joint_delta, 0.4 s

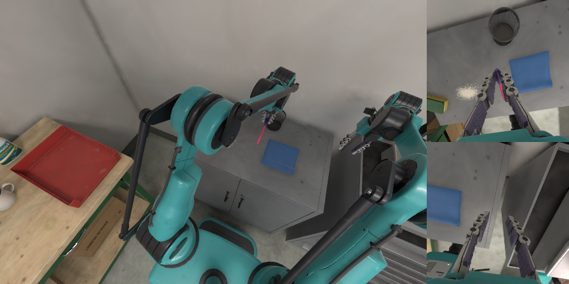R joints 13 40 113 0 90 -13, 645 -320 155, 0 1 -100, 0 -100 -1, 41. L joints -14 33 117 -2 81 14, 641 37 164, 15 0 -99, -1 -100 0, 13. Torso joints 223. Camera 39 28 816, 49 23 -84, 43 -90 0

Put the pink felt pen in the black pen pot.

R515528475498496485500 L478457477434303544487
